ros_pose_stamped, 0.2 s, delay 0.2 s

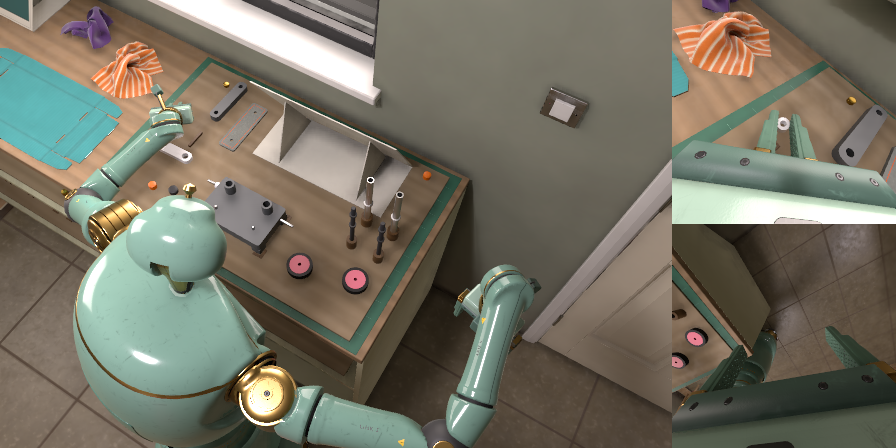R 498 -416 1058, 0 0 -100, 0 -100 0, 110. L 463 655 861, 47 67 -57, 82 -58 0, 17. Base. Camera -4 -502 2248, 34 35 -88, 72 -69 0
right_pose: {position: {x: 0.4980, y: -0.4160, z: 1.0575}, orientation: {x: 1.000, y: 0.000, z: 0.001, w: 0.001}}
right_gripper: {position: 0.1100}
left_pose: {position: {x: 0.4628, y: 0.6547, z: 0.8611}, orientation: {x: -0.787, y: -0.408, z: -0.411, w: 0.211}}
left_gripper: {position: 0.0168}
base: {forward: 0.0000, left: 0.0000, turn_left: 0.000}

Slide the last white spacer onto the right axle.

right_pose: {position: {x: 0.4982, y: -0.4160, z: 1.0575}, orientation: {x: 1.000, y: 0.000, z: 0.000, w: 0.001}}
left_pose: {position: {x: 0.4632, y: 0.6547, z: 0.8686}, orientation: {x: -0.787, y: -0.408, z: -0.412, w: 0.211}}
left_gripper: {position: 0.0000}
base: {forward: -0.0001, left: 0.0000, turn_left: 0.000}
